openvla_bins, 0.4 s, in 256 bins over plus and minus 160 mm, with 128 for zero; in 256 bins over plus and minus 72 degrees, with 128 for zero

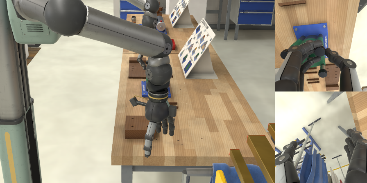R 61 154 1158, 0 90 43, 44 -39 81, 122, tips 0 -71 144, 23 69 147, 0 69 147, -23 69 147. L 55 -125 1887, -1 91 41, -98 -8 15, 21, tips 0 17 144, 23 -6 143, 0 -22 147, -23 -6 143. Base. Camera 806, 1 -91 -41

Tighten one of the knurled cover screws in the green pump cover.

128 128 128 128 128 128 248 128 128 128 128 128 128 128 128 128 128 128 128 129 128 129 127 203 162 14 128 134 131 128 125 130 128 125 129 128 125 130 128 128 128
